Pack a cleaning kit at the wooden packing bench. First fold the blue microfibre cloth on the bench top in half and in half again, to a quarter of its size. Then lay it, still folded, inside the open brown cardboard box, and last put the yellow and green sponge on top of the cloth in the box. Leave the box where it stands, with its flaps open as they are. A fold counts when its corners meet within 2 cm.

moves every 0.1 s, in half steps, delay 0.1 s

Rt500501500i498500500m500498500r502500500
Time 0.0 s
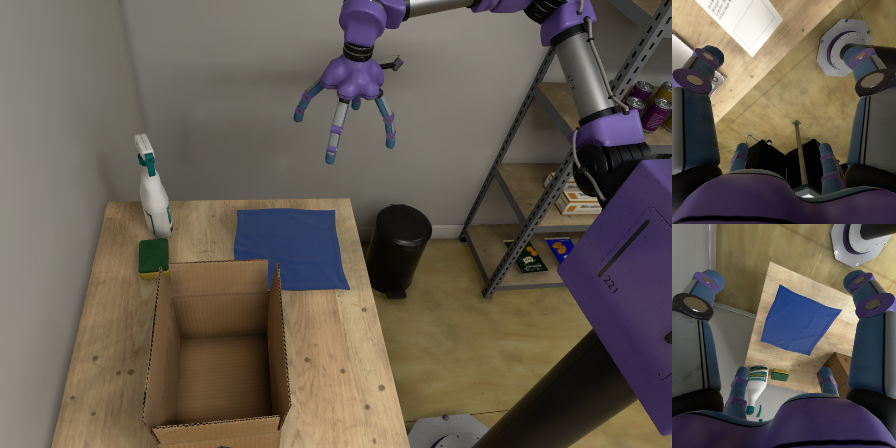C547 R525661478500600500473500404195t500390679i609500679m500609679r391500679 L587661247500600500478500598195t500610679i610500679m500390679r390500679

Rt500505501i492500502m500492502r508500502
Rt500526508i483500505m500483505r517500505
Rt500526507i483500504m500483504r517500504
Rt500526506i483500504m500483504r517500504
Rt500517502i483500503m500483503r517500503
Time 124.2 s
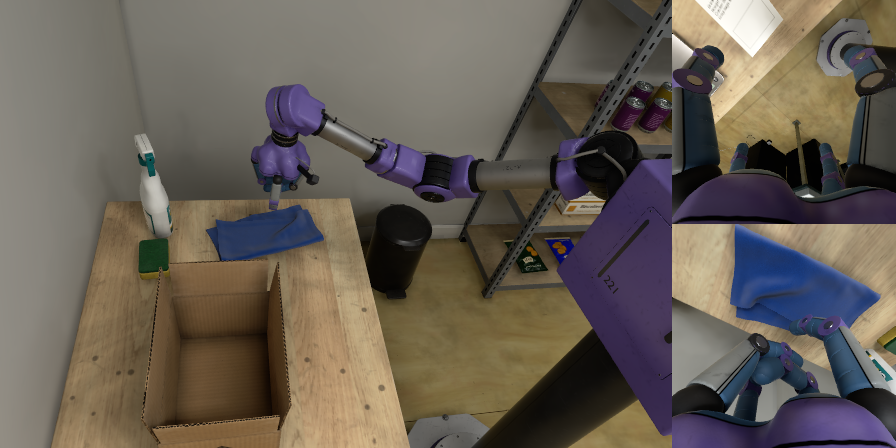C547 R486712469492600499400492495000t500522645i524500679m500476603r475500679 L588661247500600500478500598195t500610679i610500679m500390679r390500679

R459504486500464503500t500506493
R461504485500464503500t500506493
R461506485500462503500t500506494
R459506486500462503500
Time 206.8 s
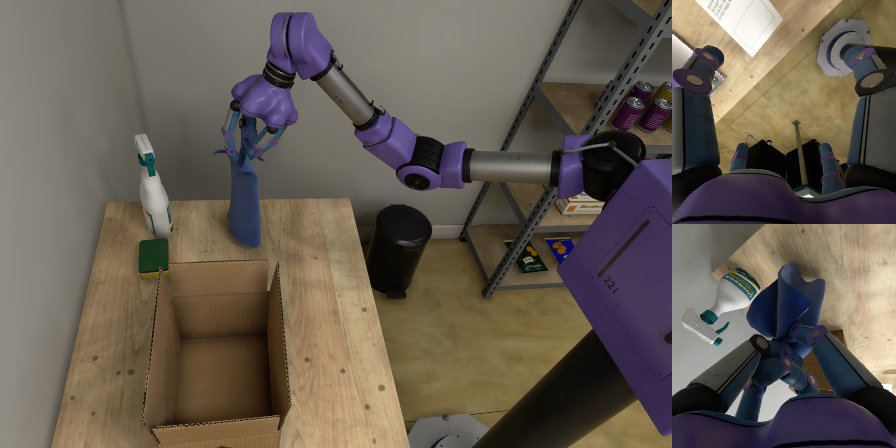C547 R471666452466593483544500410000t500523643i509499677m500476601r485500681 L587661247500600500478500598195t500610679i610500679m500390679r390500679

hold
hold
hold
Rt500505494
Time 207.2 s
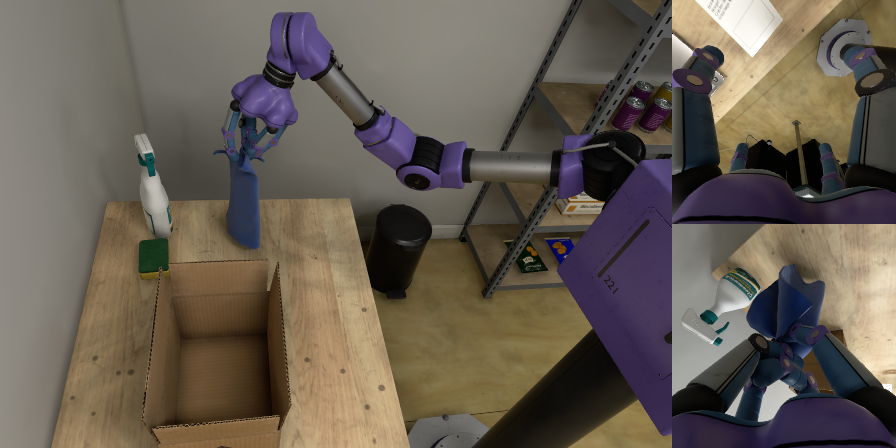C547 R471666452466593483544500410000t500523642i509499677m500475600r485500681 L587661247500600500478500598195t500610679i610500679m500390679r390500679

Rt500505494
Rt500505495
hold
Rt500505491
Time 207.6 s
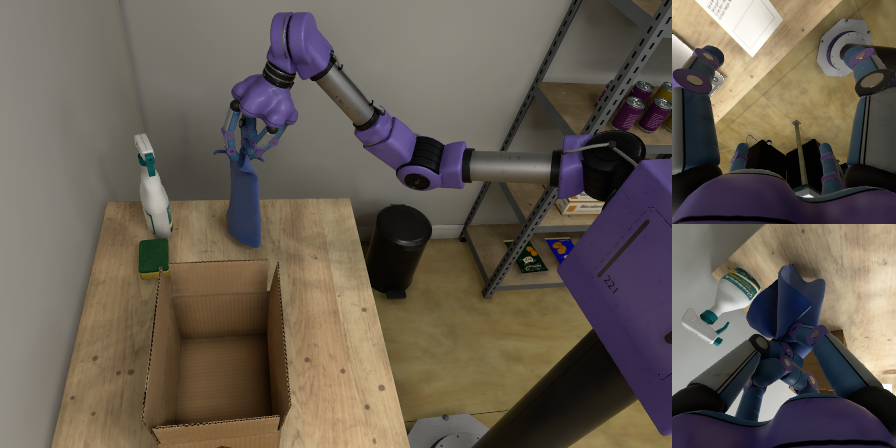C547 R471666452466593483544500410000t500523644i509499677m500476601r485500681 L587661247500600500478500598195t500610679i610500679m500390679r390500679

Rt500505491
hold
Rt500505493
hold
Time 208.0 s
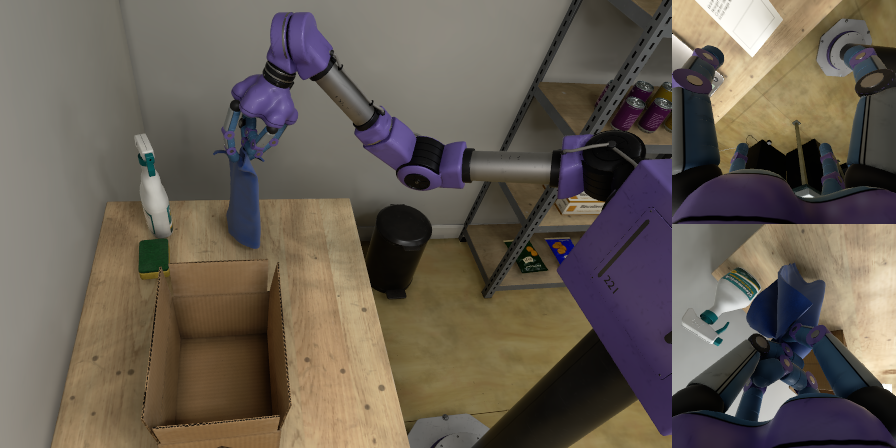C547 R471666452466593483544500410000t500523642i509499677m500475601r485500681 L587661247500600500478500598195t500610679i610500679m500390679r390500679

Rt500505494
Rt500505494
Rt500505495
hold
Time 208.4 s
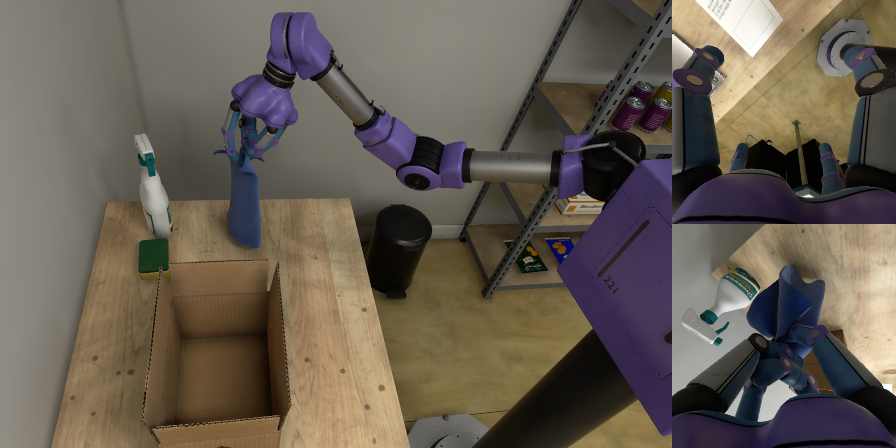C547 R471666452466593483544500410000t500523643i509499677m500476601r485500681 L587661247500600500478500598195t500610679i610500679m500390679r390500679

Rt500505491
Rt500505491
hold
Rt500505493
hold
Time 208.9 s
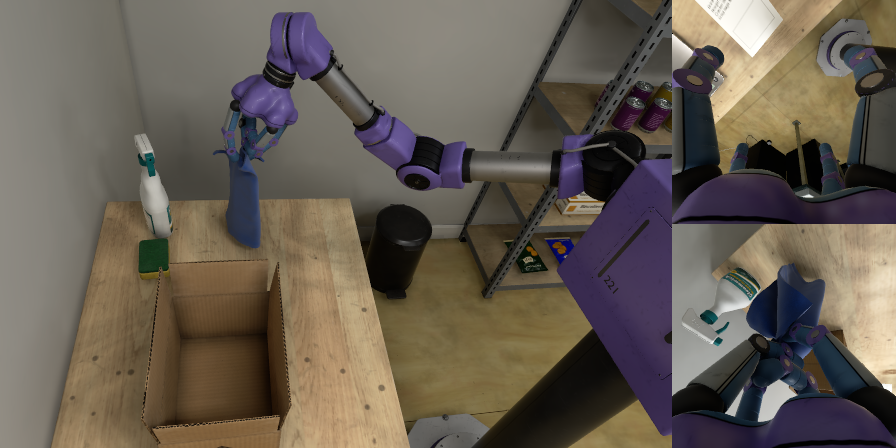C547 R471666452466593483544500410000t500523642i509499677m500475601r485500681 L587661247500600500478500598195t500610679i610500679m500390679r390500679

Rt500505494
Rt500505494
Rt500505495
R501500501500504500500
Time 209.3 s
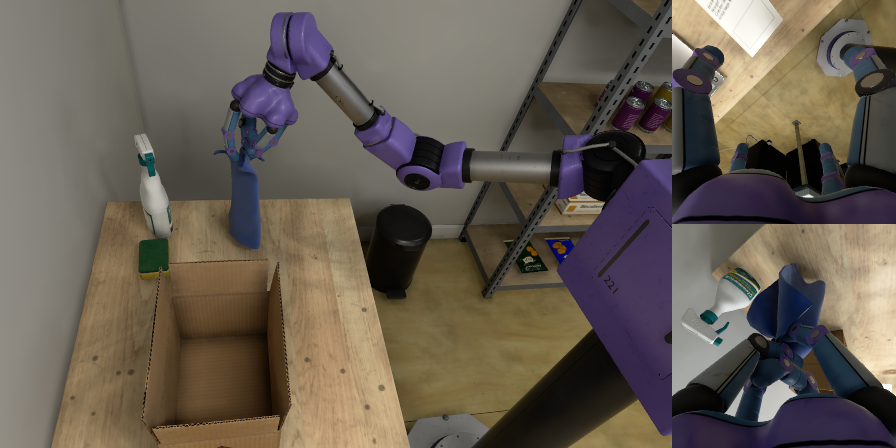C547 R471666452466593483544500410000t500523643i509499677m500475601r485500681 L587661247500600500478500598195t500610679i610500679m500390679r390500679

R507500502499516501500t500505491
R514502506500526503500t500505491
R525508509500530503500
R536514513500528500500t500505493
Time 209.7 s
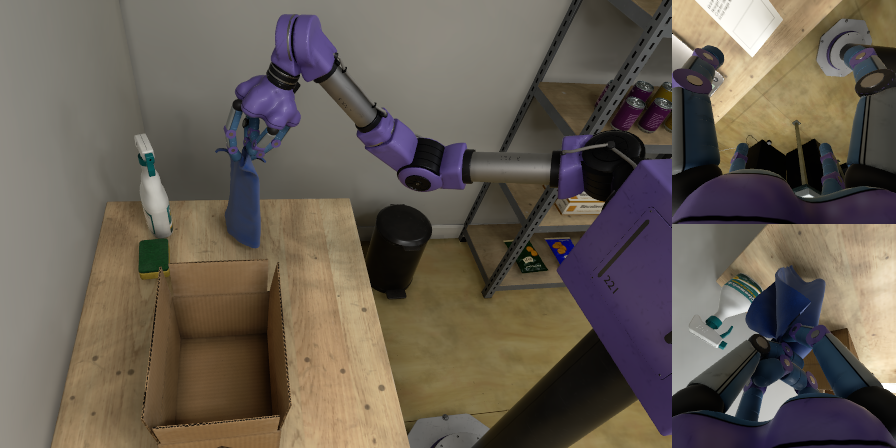C547 R473666453463592488531500405000t500523642i509499677m500476601r485501681 L587661247500600500478500598195t500610679i610500679m500390679r390500679

R547520519499520499500
R554524523499510499500t500505494r508499496
R557528523500500497500t500505494
R556532522500492494500t500505495
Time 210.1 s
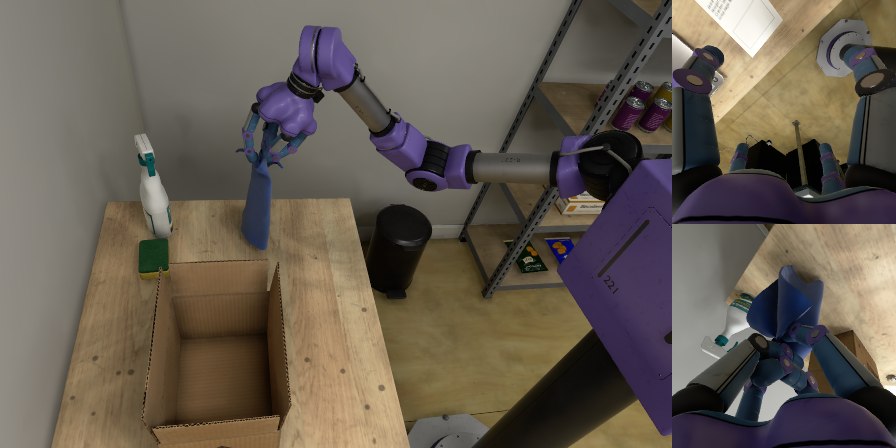C547 R483671457461592493519500402000t500523643i509499677m500475600r485501681 L587661247500600500478500598195t500610679i610500679m500390679r390500679

R553536522502488490500
R550540522502486487500t500505491
R545546519502484485500t500505491
R540552517502486485500
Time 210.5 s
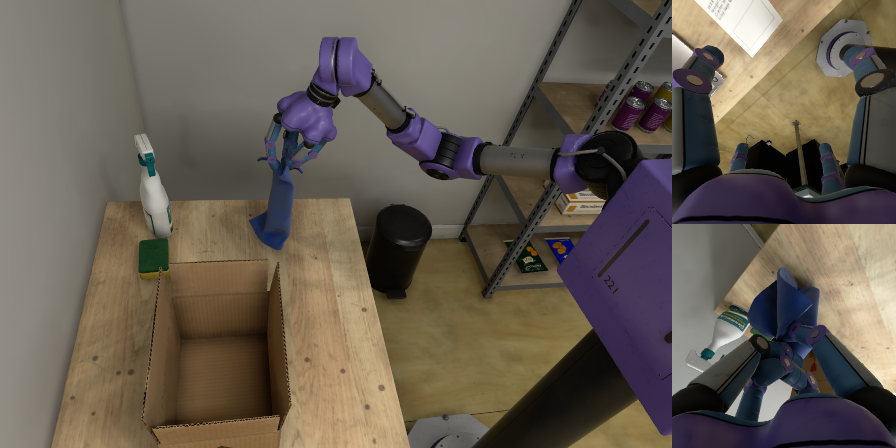C547 R495679461468594492527501404000t500523643i509499677m500476601r485501681 L587661247500600500478500598195t500610679i610500679m500390679r390500679

R535556514503488486500
R531560512503490489500
R524562511503492489500t500505494
R517556506502494490500t500505494
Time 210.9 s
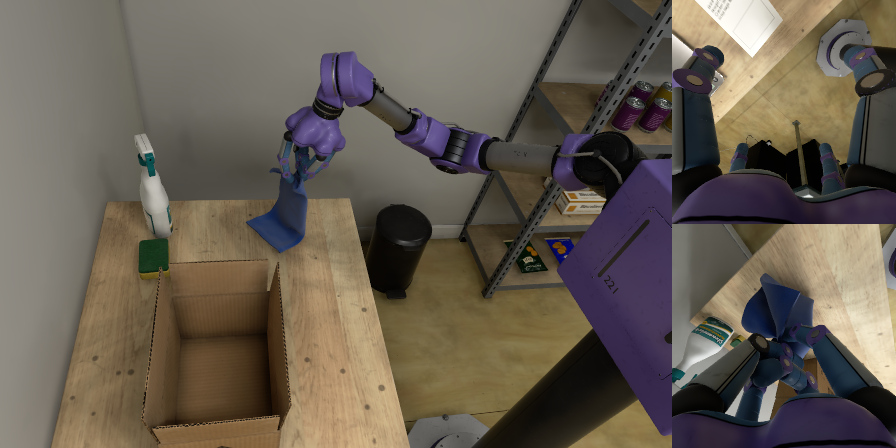C547 R502691464477597492535500406000t500523642i509499677m500475600r485501681 L587661247500600500478500598195t500610679i610500679m500390679r390500679

R508532503t500505495
hold
R501500501501500499500t500505491
Rt500505491
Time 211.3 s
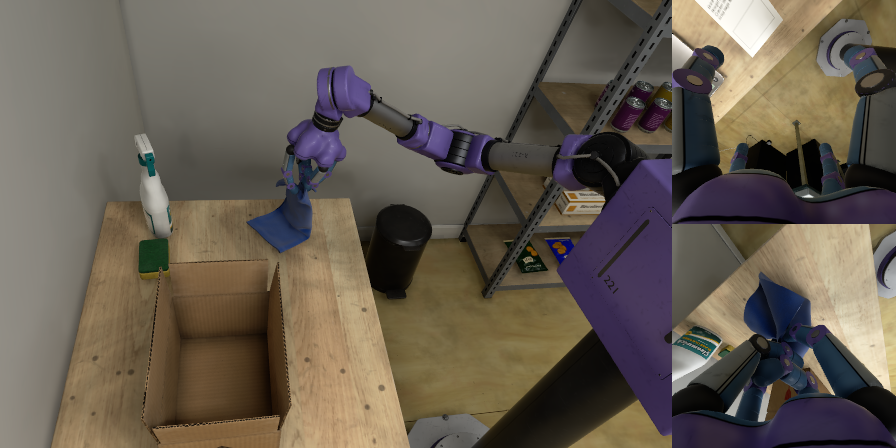C547 R504697465480598492537500407000t500523644i509499678m500476601r485500681 L588661247500600500478500598195t500610679i610500679m500390679r390500679

hold
Rt500505493
hold
Rt500505494
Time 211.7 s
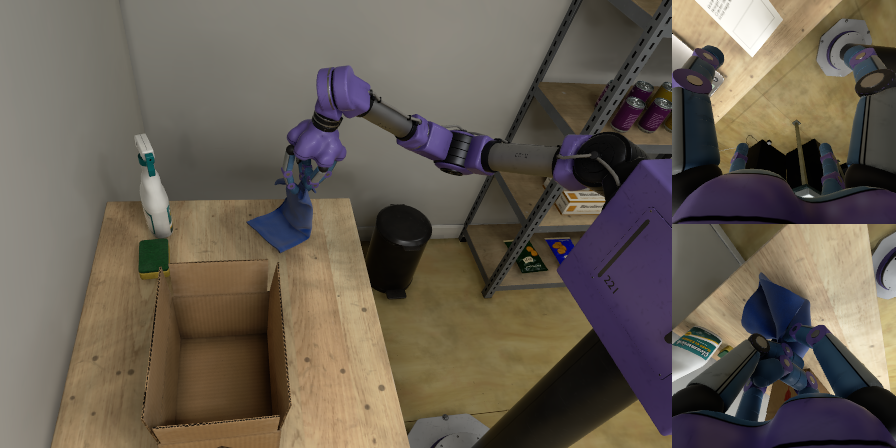C547 R504697465481598493537500407000t500523642i509499678m500475601r485500681 L587661247500600500478500598195t500610679i610500679m500390679r390500679

Rt500505494
Rt500505495
hold
Rt500505491
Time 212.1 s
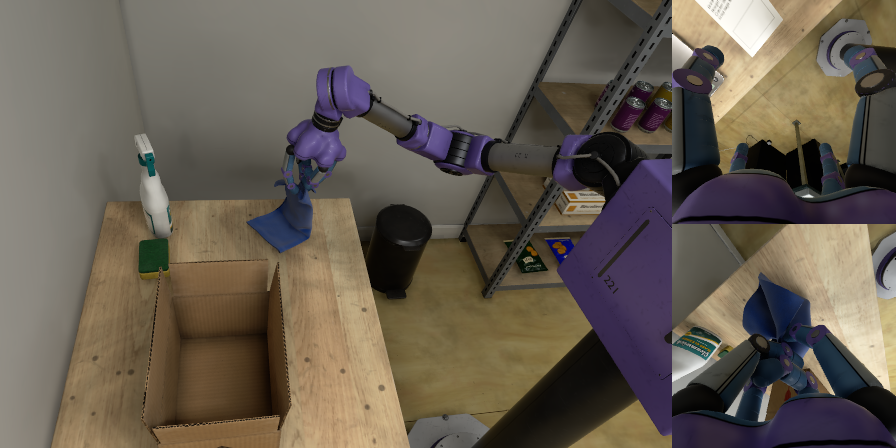C547 R504697465481598493537500407000t500523644i509499678m500476601r485500681 L587661247500600500478500598195t500610679i610500679m500390679r390500679

R503510509500490497500t500505491
R508524520503476494500
R510532529503468494500t500505493
R509532527501468499500
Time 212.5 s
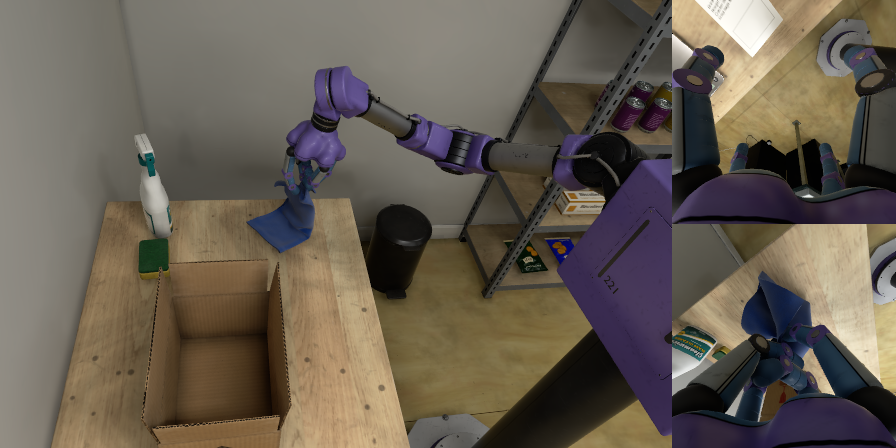C547 R505700467484598492547500412000t500523642i509499678m500475601r485500681 L587661247500600500478500598195t500610679i610500679m500390679r390500679

R505528517500470500500t500505494
R500526506500474500500t500505494
R489522494500480500500t500505495
R478520482500486500500
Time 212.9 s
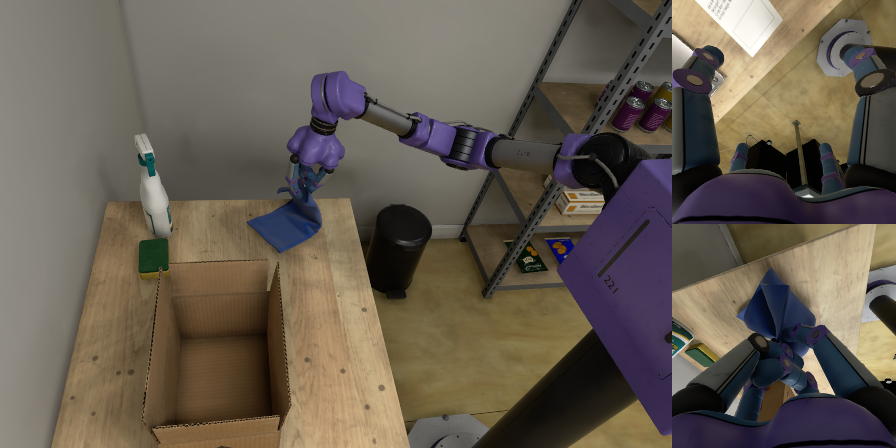C547 R506706470487599489564500423000t500523643i509500678m500475601r485500681 L587661247500600500478500598195t500610679i610500679m500390679r390500679

R471518472t500505491
R469520469t500505491
R469522469
R469524469
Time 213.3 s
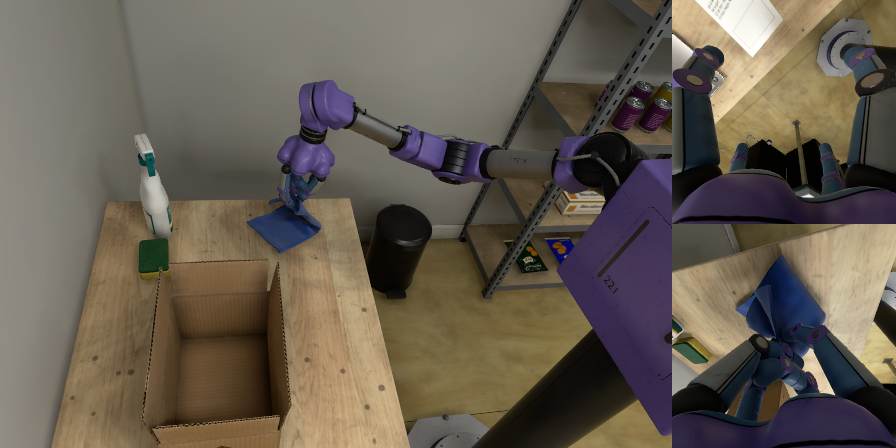C547 R500710465488599488568499426000t500523642i509500678m500476601r485500681 L588661247500600500478500598195t500610679i610500679m500390679r390500679

R471526472
R474528475t500505494
R482520484t500505494
Rt500505495
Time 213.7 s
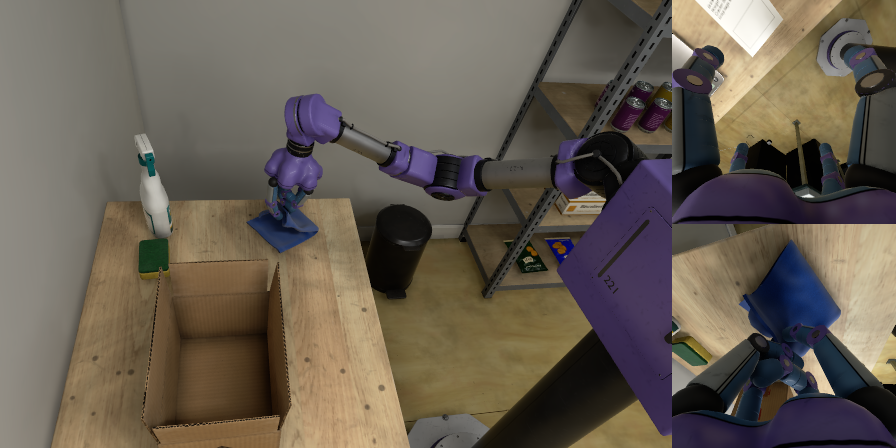C547 R494716459488599488568499426000t500523643i509500678m500475600r485500681 L588661247500600500478500598195t500610679i610500679m500390679r390500679

R499500499
Rt500505491
Rt500505491
hold
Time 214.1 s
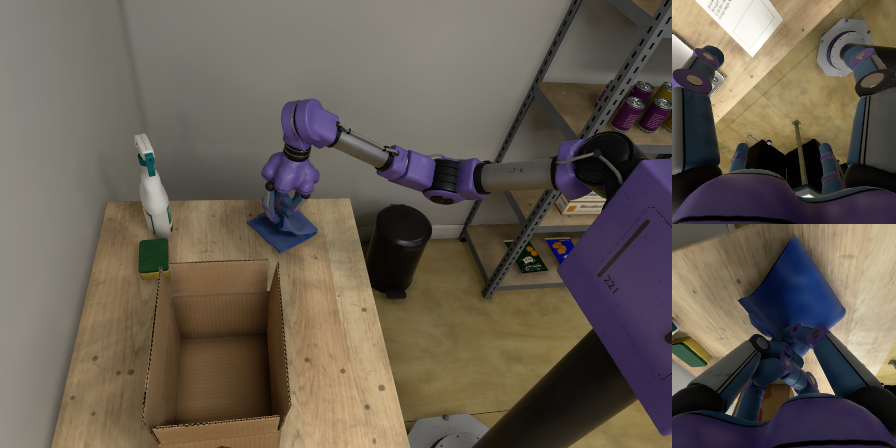C547 R493716459488599488567500426000t500523642i509500678m500476601r485500681 L587661247500600500478500598195t500610679i610500679m500390679r390500679

Rt500505493
hold
Rt500505494
Rt500505494
